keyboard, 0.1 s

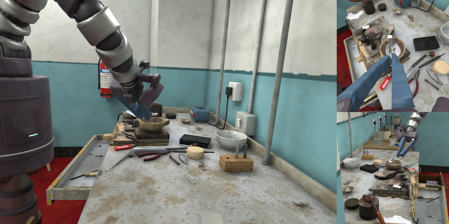R -75 186 805, 21 72 66, 96 -1 -30, 8. Camera 304, 1 20 98, 100 -5 0

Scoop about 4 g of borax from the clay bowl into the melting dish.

> d9 r2 w17 k1 e2 x8
